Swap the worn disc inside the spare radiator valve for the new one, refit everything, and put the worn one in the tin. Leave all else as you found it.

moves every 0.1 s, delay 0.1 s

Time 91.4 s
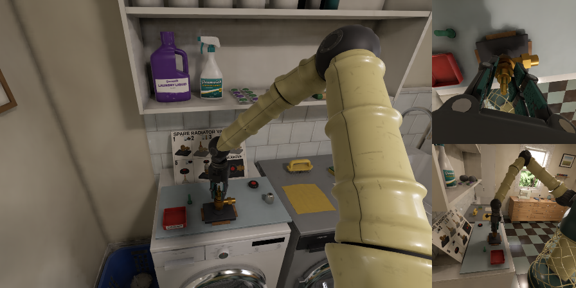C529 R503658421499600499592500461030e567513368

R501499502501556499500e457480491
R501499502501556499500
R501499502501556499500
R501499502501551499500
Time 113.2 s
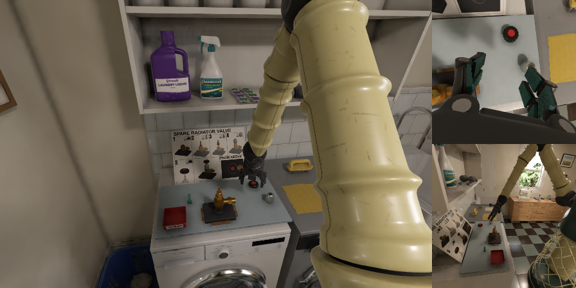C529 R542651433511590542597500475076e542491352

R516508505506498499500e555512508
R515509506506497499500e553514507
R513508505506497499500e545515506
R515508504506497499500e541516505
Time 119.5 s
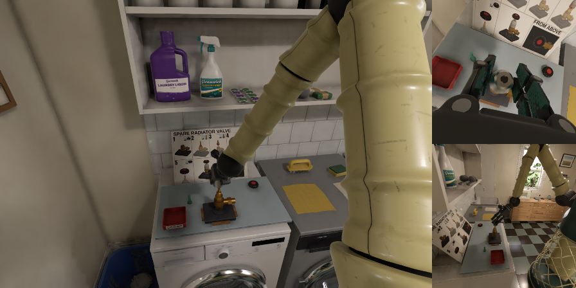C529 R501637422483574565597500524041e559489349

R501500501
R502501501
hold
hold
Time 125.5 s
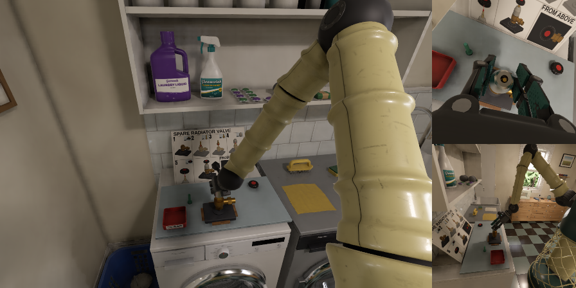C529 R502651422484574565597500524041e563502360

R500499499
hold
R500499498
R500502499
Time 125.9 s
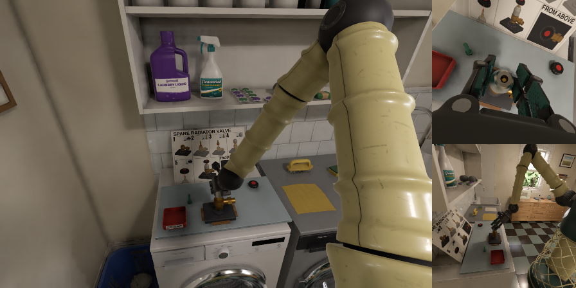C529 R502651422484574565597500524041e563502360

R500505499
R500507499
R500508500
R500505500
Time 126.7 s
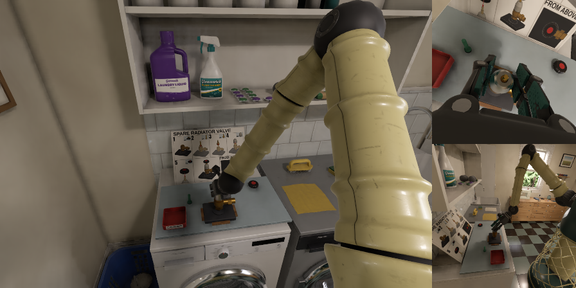C529 R502655422483574565597500524041e563505362

R500503500
R500507500
R499508500
R499506500
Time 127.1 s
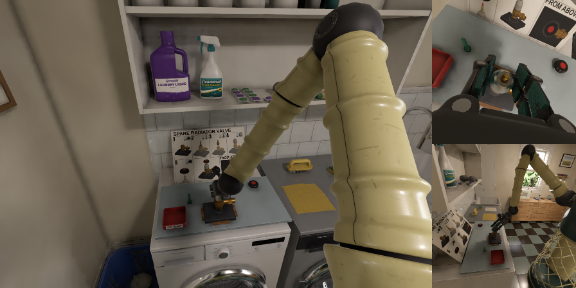C529 R502656422484574565597500524041e563506363

hold
R500502499
hold
hold
R500502499499500499528
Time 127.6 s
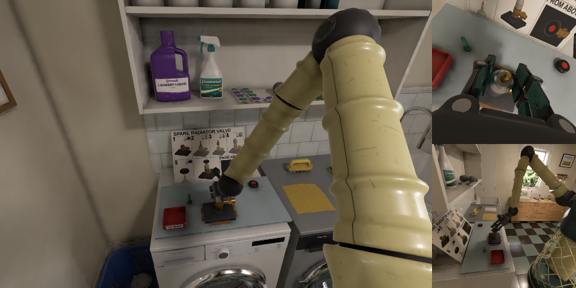C529 R502657422483574565597501524041e563507364

hold
hold
hold
R500493500
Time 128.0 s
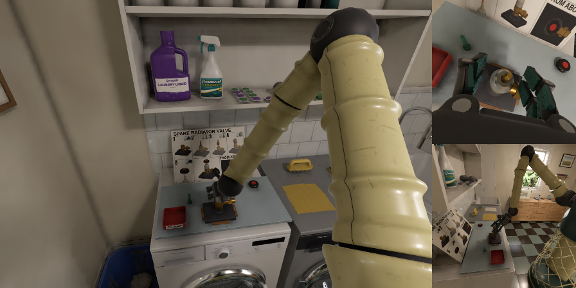C529 R502658422484575564597500524069e562507364

R500481500
R500469499
R499461499
R500462500500500500505e495468473
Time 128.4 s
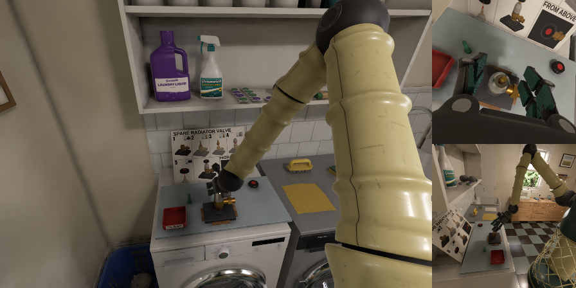C529 R502650422484575564597500524070e562501359

R504468503e495473475
R511480511500502500500e500485484
R521494521501503500500e507499497
R529507529501504500505
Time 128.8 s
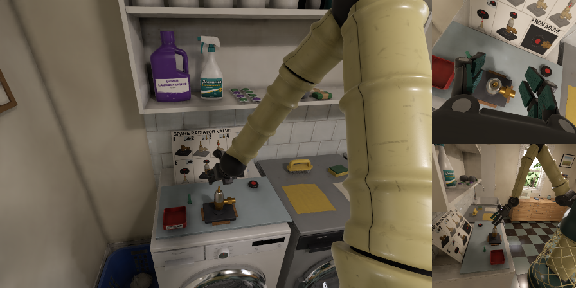C529 R505637424484575565597500523075e562490349

R534518534500505500500
R535523534501506500503
R534525533502507500500e516528521
R533526532502507500505e513528520
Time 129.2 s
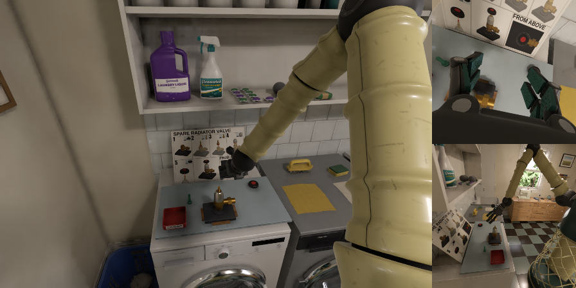C529 R519644438489574566599500516083e569498355

R532528532501507500500
R533529532501507500500
R533529531502507500500
R532529530502506500500e510532518
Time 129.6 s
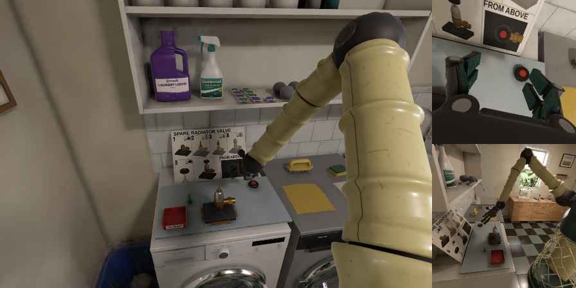C529 R534656453496573568600500506088e575511364

R530529529501505500500
R525525526501504500505
R519519519501503500500
R512512511
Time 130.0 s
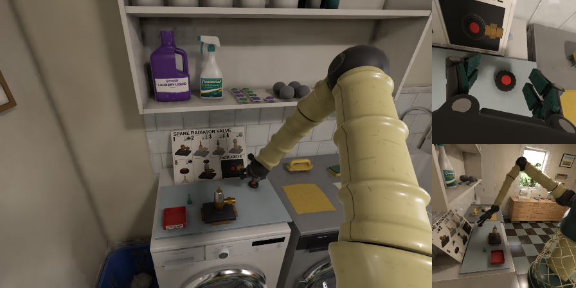C529 R546668464501572569600500498088e579525371

R504504504501500500497
hold
R499498499
hold
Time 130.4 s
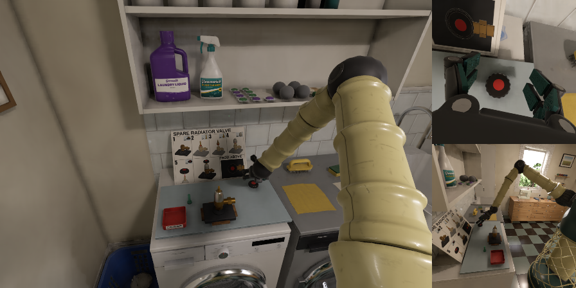C529 R551672469502572570600500496090e581529372

hold
hold
R499499499
hold
hold
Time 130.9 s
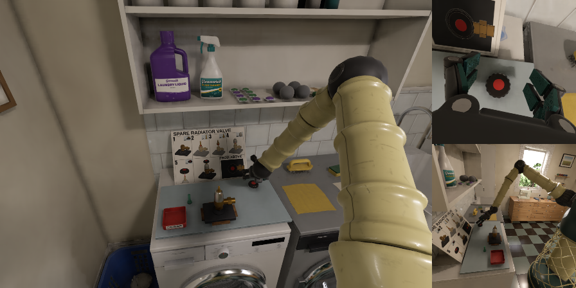C529 R551672469502572570600500496090e581529372

R499510499
R498520499
R498520499e498516508
R499515499e497511506
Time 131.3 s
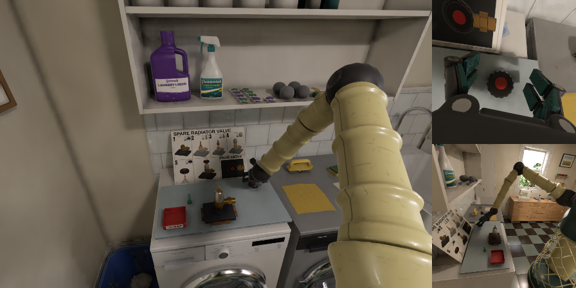C529 R551678469502572570600500496090e582533374

R499507499e500507503
Re501503501
hold
R499499499500500500460
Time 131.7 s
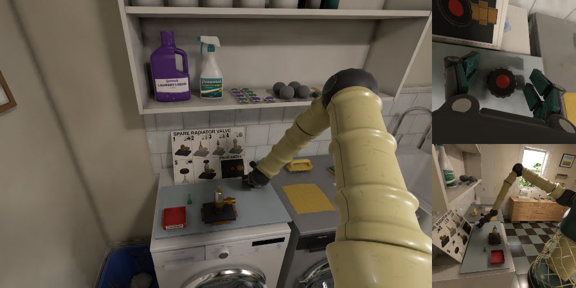C529 R550681469502572570600500496090e581536376

R499499499500500500460
R499499500500500500460
R500499500500500500460
R500499499500500500490
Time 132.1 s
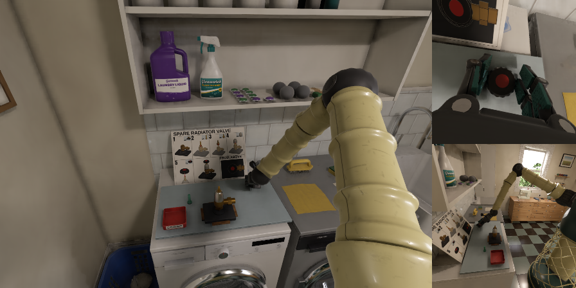C529 R550681468502572570600500496055e581536375

R500499499500500500490
R499499500500500500490
hold
hold
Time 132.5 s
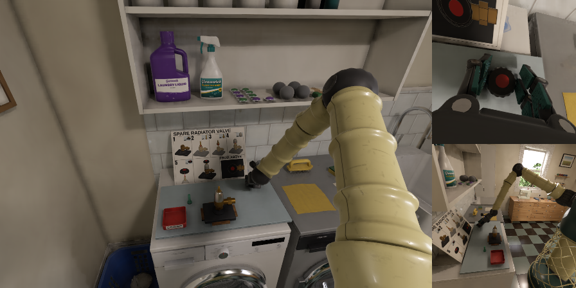C529 R550681468502572570600501496054e581536375

R500499499
hold
hold
hold
R498487498
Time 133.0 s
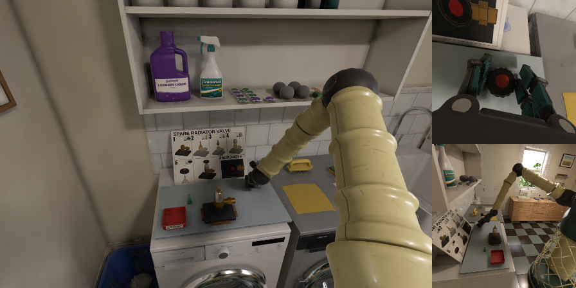C529 R550681468502572570600501496054e581536375

R495473495500499499500
R487462486500498499500
R479457478500497500500
R472458473500495500500
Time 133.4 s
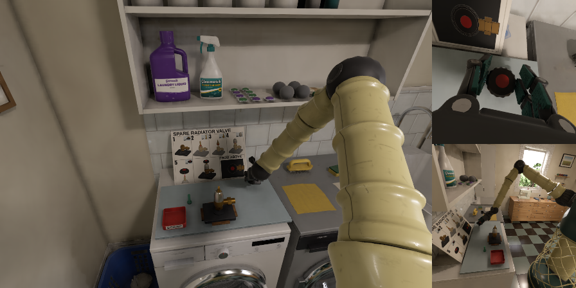C529 R548671465501572570600500498054e580527371

R470462470500494500500e489462480
R468466469499494500500e486464480
R467468468499494499500e487467480
R466469466500493499500e488469480
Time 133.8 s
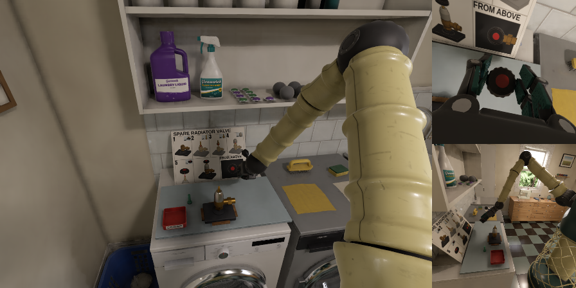C529 R535654453495572570600501507054e577510362

R464470464500493500500e488470480
R464473464500494500500e486472480
R463475464499494500500e484475480
R462479464499494500500e482477482
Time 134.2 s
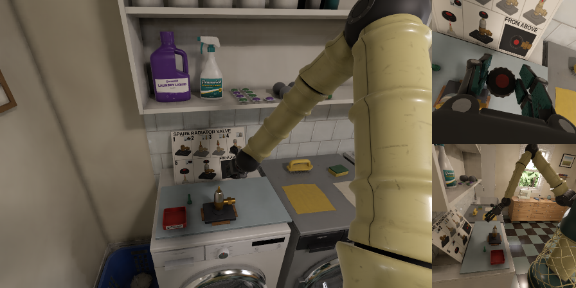C529 R519641438489571569599500516054e572497354

R464483465500495500500e481481486
R472494472500497500500e486491494
R481504482500498500500e491501503
R490512492e498509509
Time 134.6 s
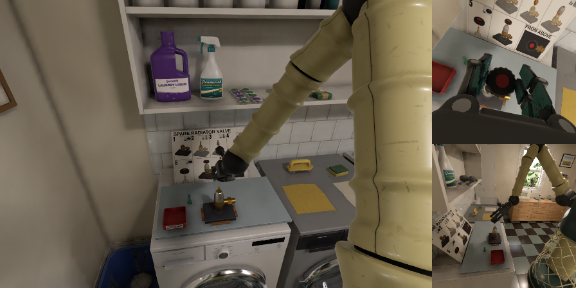C529 R505634424484572568597499523054e565490348

R497515498e502512512
R499510499e503509508
Re502502503
hold
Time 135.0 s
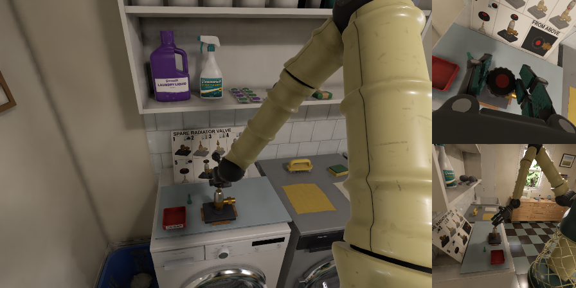C529 R502639421483572568597500524054e564493351

hold
R500501500
R501502501
R500504500
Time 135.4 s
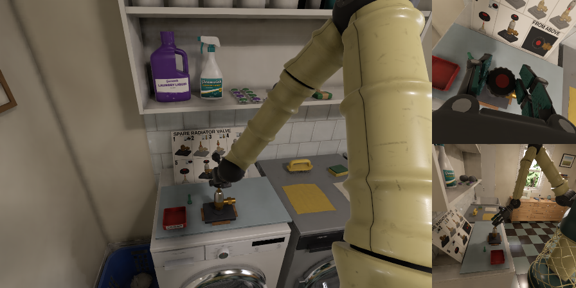C529 R502639422483572568597500524054e564494352

R500506500
R500508500
R500508500
R500508499
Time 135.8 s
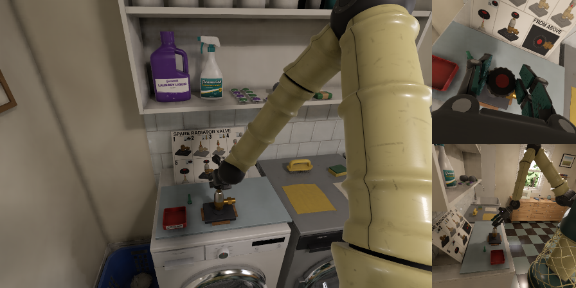C529 R502642422483572568597500524054e565496354

R500508499e500507506
R500508500e499507506
R500510500e500507506
R500510500e501507506
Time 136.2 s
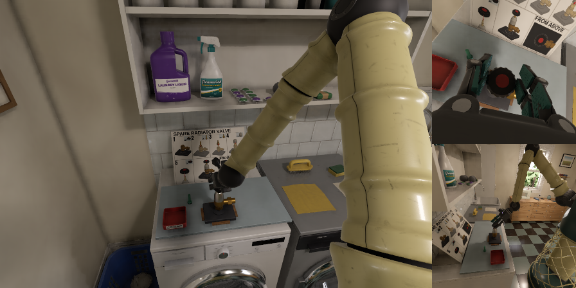C529 R502644422483571568597499524054e565498357

Re501506505
hold
hold
R500506500
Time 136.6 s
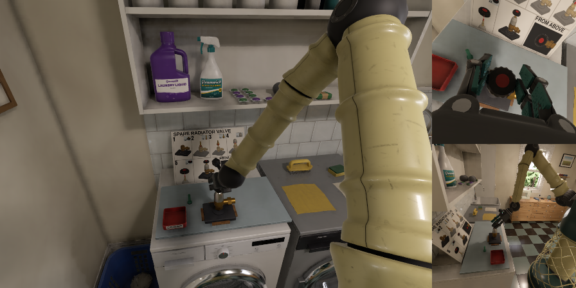C529 R502645422483571568597500525054e566499357

R500503500
R500501500499500500500
R500498500
hold
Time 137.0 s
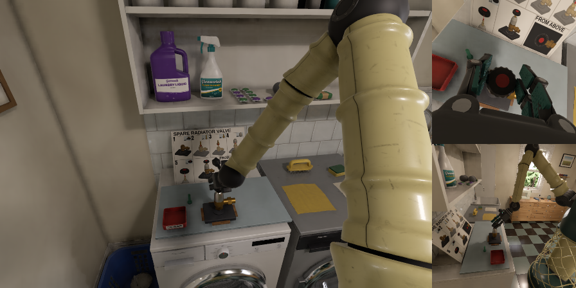C529 R502645422483571568597500525054e566499356

hold
R500498500500500500538
hold
hold
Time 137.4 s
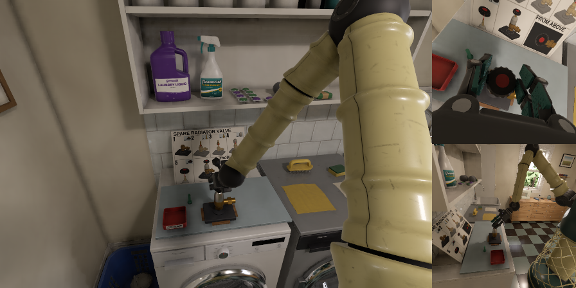C529 R502645422483571568597500525055e566499356

hold
hold
hold
R500493499
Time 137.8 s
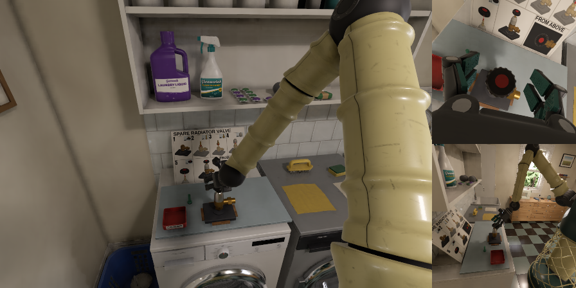C529 R502644422483572568597500525092e566498356

R500482499e494483485
R496474500500500500496e489477480
R489473503500499500500
R480482509499498499492
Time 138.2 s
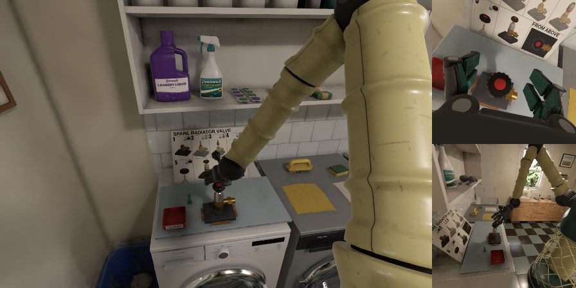C529 R501636422482571568597500525088e564492351

R469497515499497499500
R460513519499496500494
R458523520500496500500e467522525
R461529518500495500494e468527527
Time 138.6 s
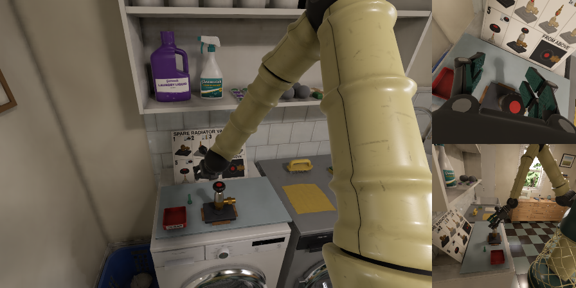C529 R487637429480573566596500530076e552491352

R463534516499495500500e474533529
R466538514500495500500e480537530
R472541512500495500500e484540529
R481539509500496500500e491537525
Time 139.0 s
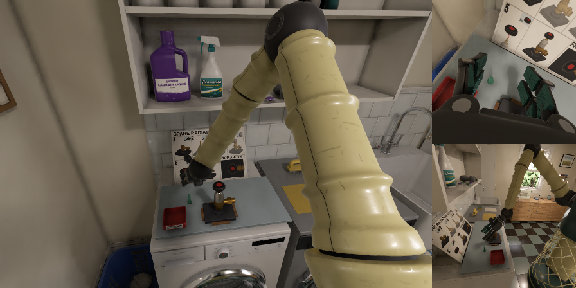C529 R471653437476573564593499536070e538505364

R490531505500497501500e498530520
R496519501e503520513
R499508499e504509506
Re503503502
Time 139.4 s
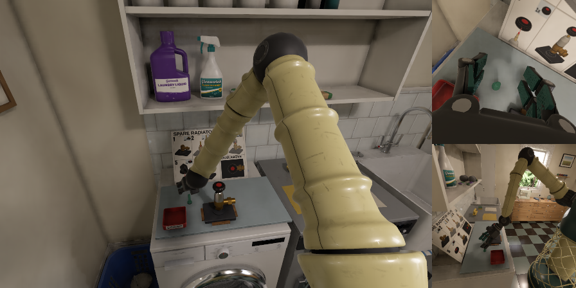C529 R467664439473573562592500539070e535517372

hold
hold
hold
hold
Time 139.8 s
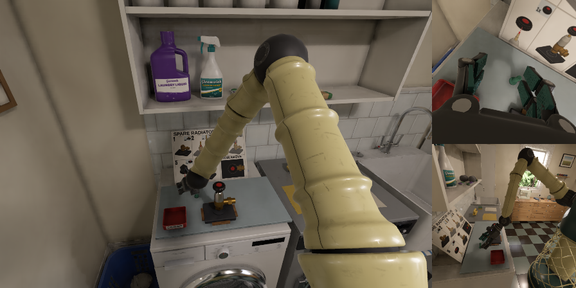C529 R467664439473573563592500539070e535518373

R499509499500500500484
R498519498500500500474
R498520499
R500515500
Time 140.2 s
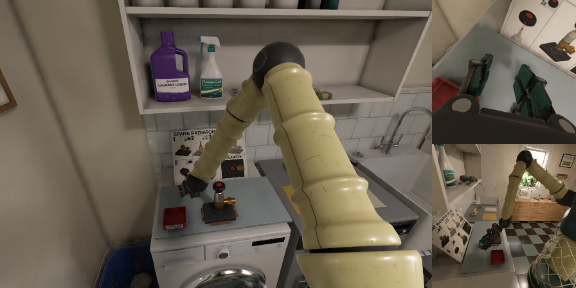C529 R467670438473573562592500539043e535522375

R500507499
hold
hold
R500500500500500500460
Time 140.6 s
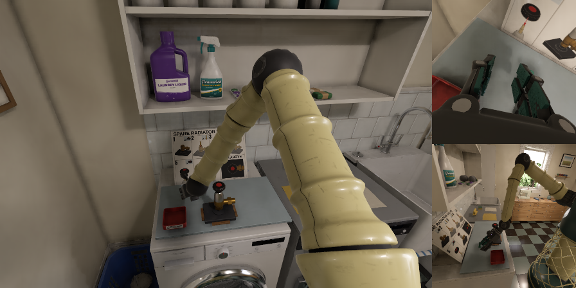C529 R467673438473573563592500539044e535526377

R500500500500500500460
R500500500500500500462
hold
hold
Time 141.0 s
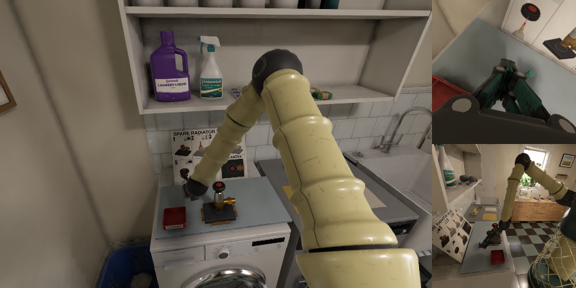C529 R467673438473573563592500539000e536526377

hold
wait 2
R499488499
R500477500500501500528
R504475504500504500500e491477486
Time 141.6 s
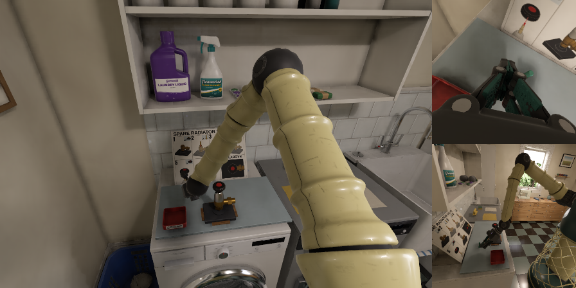C529 R467671438473573563592500539000e536524376

R508480510501509500540e483481487
R513490519501517500540e476489491
R519499526501521500529
R518504523500518499500
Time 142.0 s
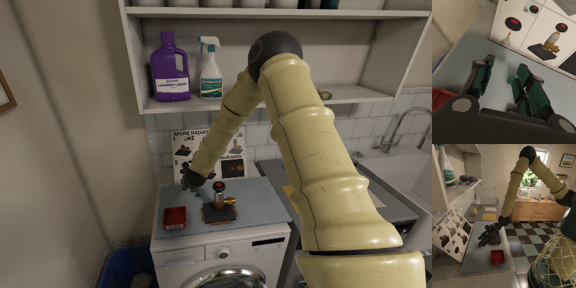C529 R470663443482573566597501525053e530516371

R514504517500512499500
R507502509501506500500
hold
hold
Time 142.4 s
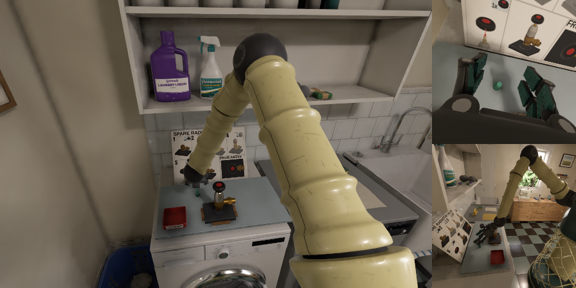C529 R476664451495573569600501507070e524518371

hold
hold
R499510499500500500484
R499519499500500500474e494515507
